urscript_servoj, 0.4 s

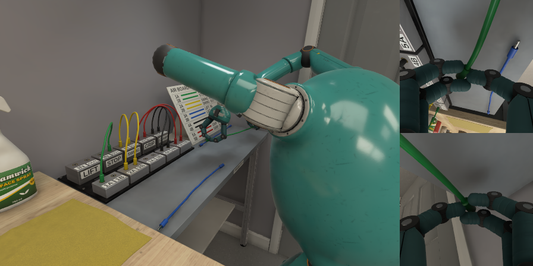R joints 125 48 -111 105 -89 82 -89, 492 -183 917, 15 -43 -89, 96 -17 24, 0, tips 0 -10 130, 12 10 132, -12 -1 127. L joints 117 54 -94 121 -84 95 -65, 389 171 938, 3 40 -92, -89 -40 -20, 0, tips 0 9 129, 12 -11 131, -12 -1 126. Torso joints 443. Base. Camera -301 645 1262, 80 -50 -33, -52 -85 3
servoj([2.1814, 0.8389, -1.9441, 1.8286, -1.5479, 1.4264, -1.5556]) # right
rq_move(255) # right
set_thumb([0.000, -0.010, 0.130]) # right
set_index([0.012, 0.010, 0.132]) # right
set_middle([-0.012, -0.001, 0.127]) # right
servoj([2.0399, 0.9439, -1.6348, 2.1111, -1.4631, 1.6579, -1.1308]) # left
rq_move(255) # left
set_thumb([0.000, 0.009, 0.129]) # left
set_index([0.012, -0.011, 0.131]) # left
set_middle([-0.012, -0.001, 0.126]) # left
set_torso([0.443])
set_base([0.000, 0.000, 0.0000])

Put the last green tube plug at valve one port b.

servoj([2.2552, 0.9103, -1.9175, 2.0804, -1.4218, 1.4481, -1.2419]) # right
rq_move(254) # right
set_thumb([0.000, 0.005, 0.120]) # right
set_index([0.012, -0.010, 0.119]) # right
set_middle([-0.012, -0.006, 0.123]) # right
servoj([2.0475, 0.9542, -1.6301, 2.1232, -1.4575, 1.6622, -1.1352]) # left
set_thumb([0.000, 0.000, 0.123]) # left
set_index([0.012, 0.004, 0.122]) # left
set_middle([-0.012, -0.004, 0.129]) # left
set_torso([0.442])
set_base([0.000, 0.000, 0.0003])
